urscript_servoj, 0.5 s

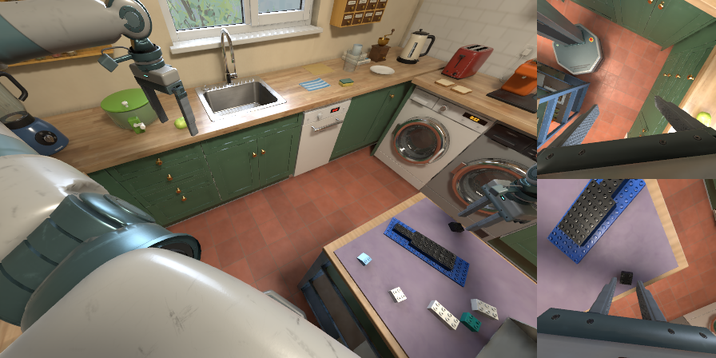R joints 82 39 -100 52 -86 74 -99, 747 -438 930, 0 0 -100, 93 38 0, 45. L joints 13 105 -4 117 107 -92 25, 400 543 1204, 0 0 -100, 0 100 0, 128. Torso joints 818. Base. Camera 121 40 1538, 54 32 -78, 51 -86 0
servoj([1.4299, 0.6802, -1.7368, 0.9160, -1.4986, 1.2969, -1.7207]) # right
rq_move(165) # right
servoj([0.2333, 1.8284, -0.0755, 2.0369, 1.8689, -1.6001, 0.4321]) # left
rq_move(0) # left
set_torso([0.818])
set_base([0.000, 0.000, 0.0000])

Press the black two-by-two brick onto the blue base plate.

servoj([1.4286, 0.6758, -1.7372, 0.9126, -1.4999, 1.2950, -1.7186]) # right
servoj([0.2320, 1.8286, -0.0746, 2.0365, 1.8689, -1.5999, 0.4320]) # left
set_base([0.000, 0.000, 0.0004])
